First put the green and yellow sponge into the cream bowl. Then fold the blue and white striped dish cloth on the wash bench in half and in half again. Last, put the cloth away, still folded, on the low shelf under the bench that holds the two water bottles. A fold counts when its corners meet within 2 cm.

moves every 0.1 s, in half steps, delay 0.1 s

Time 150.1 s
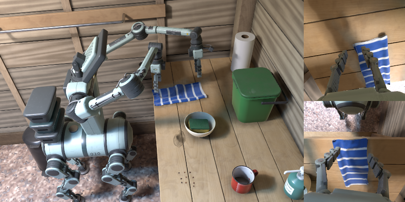C542 R491749562499600500520500598088e465685481 L549750588509599492511491401048e467700628

R503494501
hold
hold
hold
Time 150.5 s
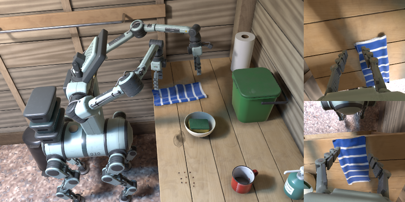C542 R491748562499600500524500597088e465684482 L549749588510599491511490401048e466699629

hold
R504500500500508500500 L504492516500490500468
R511500499500518500500 L507486533502482499500
R516498500500526500500 L509480548503476498500
R520498498500532500500 L511476556503470498500
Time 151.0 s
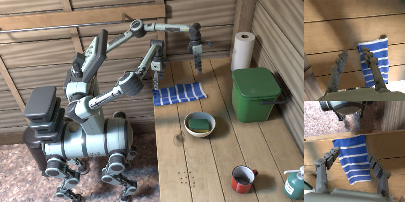C542 R493748562499600500533500595088e465684482 L550747593511599492520490402043e465698630

R521500497499534498500 L511474560503468498500
R521500500499534498500 L510474559503470498500
R521500500500534500500e496492509 L510474554503468496500
R522500499500536500500e496492509 L509476552500468496500
